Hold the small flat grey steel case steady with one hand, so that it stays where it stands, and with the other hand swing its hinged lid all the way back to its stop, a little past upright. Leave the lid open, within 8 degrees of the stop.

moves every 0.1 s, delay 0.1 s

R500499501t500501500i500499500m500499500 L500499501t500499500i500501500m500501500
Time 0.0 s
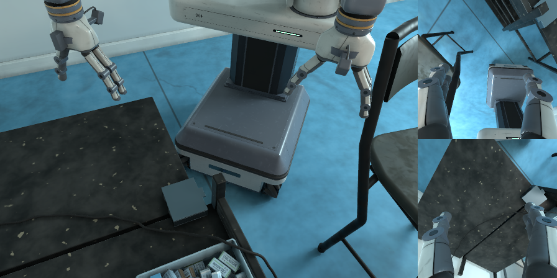C546 R438599388500600500592500460126t500425646i512574647m488574647e450544410 L561597371500600499408500539126t500575645i512426647m488426647e566542395

R505501499498498500500t500503501i500498501m500498501 L495500500498505499500t500497501i500503501m500503501
R511503498496495500500t500506503i500495502m500495502 L488502499496513498500t500487504i500510503m500510503
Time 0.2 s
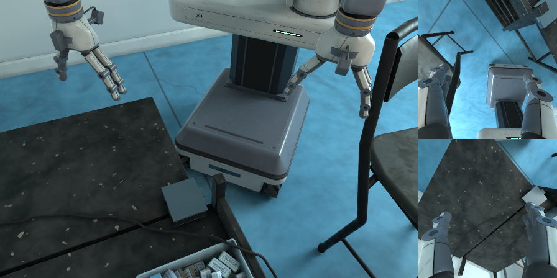C546 R438599388500600499592500460126t500426646i512573647m488573647e450544410 L561597371500600499408500539126t500575646i512427647m488427647e566542395

R518507497493493500500t500503501i500498501m500498501 L479505497494521497500t500495500i500505500m500505500
R522512496491491500500t500510503i500492502m500492502 L472509496492528497500t500497499i500504499m500504499
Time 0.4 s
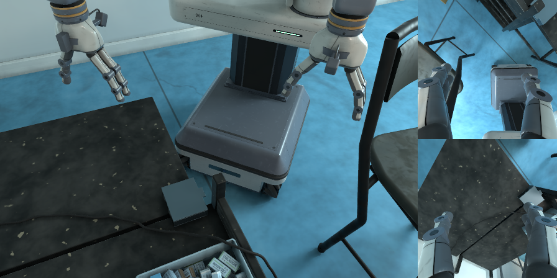C546 R441600387500600496593499465125t500429647i512571648m488571648e452544411 L558598371502600496413504550120t500568648i512431648m488431648e564543397

R524516496491491500500t500499499i500502499m500502499 L467513495490532496500t500494497i500507498m500507498
R524517496491491499500t500507502i500494502m500494502 L465515495490533496500t500492499i500509499m500509499
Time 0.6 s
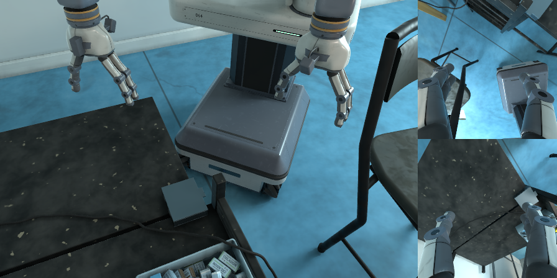C546 R446604386500599489596497471118t500433648i512568649m488568649e456547414 L551600369502599489426509567117t500568646i512434647m488434647e559545399

R524518496491491499500t500497497i500501498m500501498 L464517494490533496500t500491499i500511499m500511499
R523519497492492500500t500502500i500498500m500498500 L464519494490532496500t500493500i500510500m500510500
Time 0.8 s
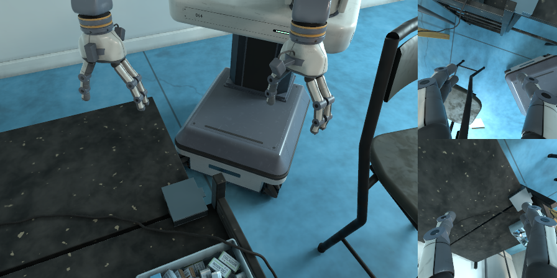C546 R451608384502599483597495478117t500433648i512568649m488568649e460551416 L544604368502598481445517582104t500561646i512440647m488440647e553548402

R522520497492492500500t500510501i500492501m500492501 L464521495490532497500t500494500i500512500m500512500
R521521497492492499500t500500499i500501499m500501499 L465522495490533497500t500494500i500506500m500506500
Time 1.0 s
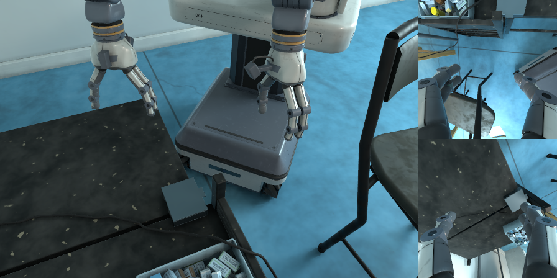C546 R456612383502597478598494484116t500433647i512567648m488567648e464555419 L536608367500597474466525591094t500557646i512446646m488446646e548552404

R520521498492492499500t500504500i500498500m500498500 L466523495490533497500t500493500i500512500m500512500
R520521497492492500500t500496497i500503498m500503498 L466524494490533496500t500493500i500506500m500506500
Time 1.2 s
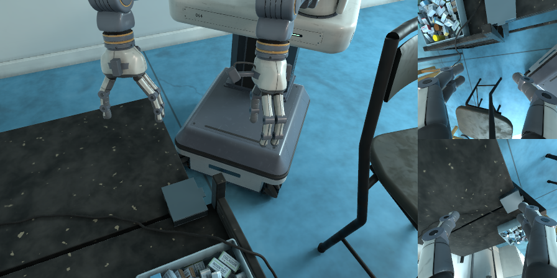C546 R460617382504596472599493490109t500438648i512564649m488564649e467559422 L528613365496595468490532594085t500554646i512451647m488451647e544557407

R520522497492492500500t500499498i500500498m500500498 L468525494490532496500t500492500i500512500m500512500
R519523497492492500500t500499498i500499498m500499498 L470525495490532497500t500492500i500511500m500511500
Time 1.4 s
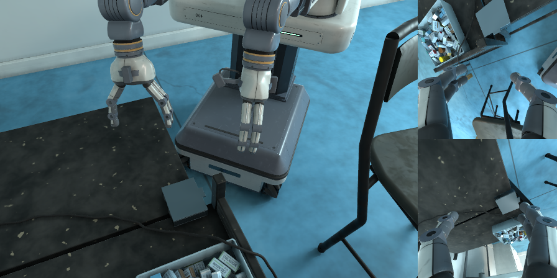C546 R465622381506594467600493496111t500437647i512565648m488565648e470564424 L521619364490592463514538591076t500549646i512457647m488457647e540562408

R518523497492492499500t500501500i500501500m500501500 L472525496490533497500t500491500i500505500m500505500
R518523496492492499500t500509501i500495501m500495501 L474525495490533497500t500492500i500505500m500505500
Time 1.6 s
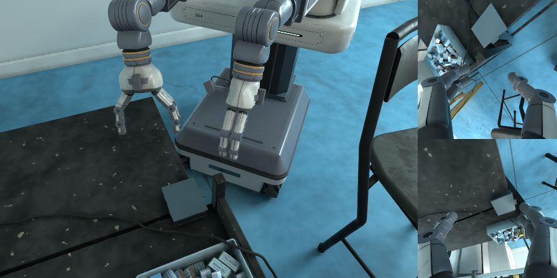C546 R469627380508592462600493503111t500436646i512564647m488564647e472569426 L514624363483590459535544583064t500545646i512463647m488463647e538567409

R517523495492492500500t500500499i500498500m500498500 L476524495490533496500t500490500i500503500m500503500
R516524495491492500500t500498499 L480523496490533496500t500494499i500507499m500507499
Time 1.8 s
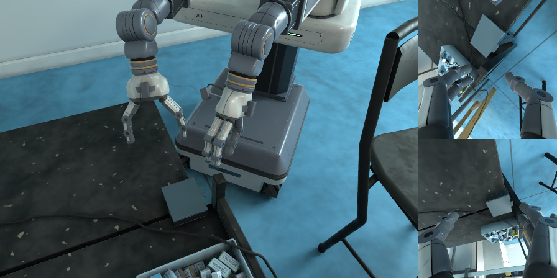C546 R472632379511590458599492509106t500440646i512563647m488563647e474574428 L508630362476587458555548568058t500540646i512465647m488465647e537573409

R515524494491491500500i500501499m500501499 L483522497490533496500t500497500i500502500m500502500
R514524493490490500500t500498500 L487521498490533496500t500493499i500506499m500506499
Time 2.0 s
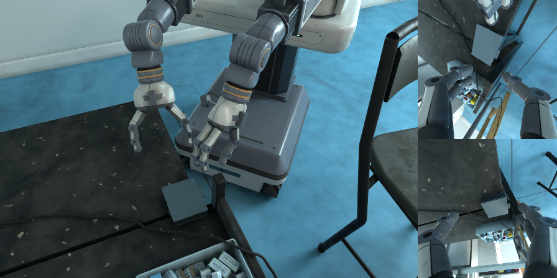C546 R476637378513587453599493516107t500438645i512562647m488562647e476579430 L504635361468585458571551549050t500535645i512468646m488468646e537578408

R512522492490490499500 L491518498491530497500t500499500i500499500m500499500
R508518493491491499500 L495513499493524498500
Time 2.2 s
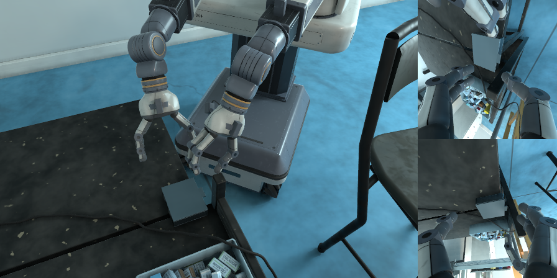C546 R479643376517584448597495523109t500436645i512562647m488562647e476585431 L501639360461583460581551528046t500533645i512470646m488470646e537583407

R504511495494494500500 L498508499495516498500
R502504498
